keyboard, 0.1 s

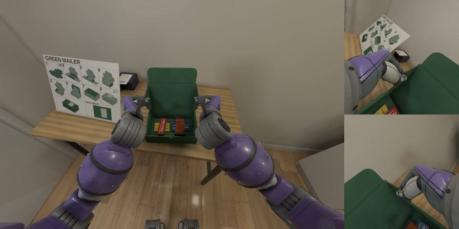R 112 326 363, -41 44 79, 89 0 46, 0, tips 17 38 124, 17 52 126, 6 45 63, -10 43 56. L -114 333 365, 44 45 78, 87 0 -49, 0, tips 18 -40 124, 18 -54 126, 6 -45 63, -10 -43 55. Base. Head 0 50. Camera 1309, 0 77 64, 100 0 0

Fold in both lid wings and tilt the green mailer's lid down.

R> a2 s1 e1 L> d3 s1 q1
